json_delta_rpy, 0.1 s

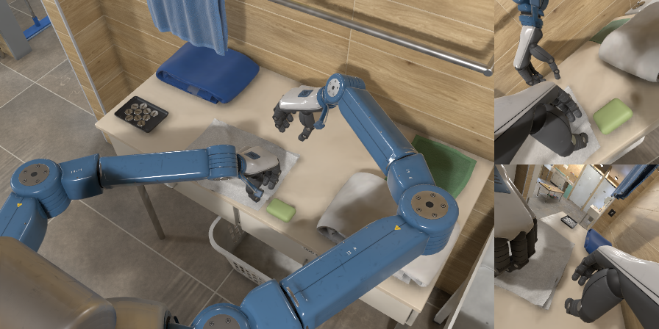R 768 -543 950, 7 7 -100, 71 70 10, 45, tips 21 33 176, 30 100 178, 6 99 178, -18 100 172, -39 103 155. L 599 -414 902, 1 0 -100, -66 75 -1, 39, tips 21 -36 177, 29 -95 178, 6 -96 178, -18 -97 172, -39 -100 155. Camera -199 -312 2051, 62 -5 -79, -16 -98 -7

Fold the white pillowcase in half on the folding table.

{"left": {"position": {"x": -0.7, "y": -0.2, "z": -0.9}}}
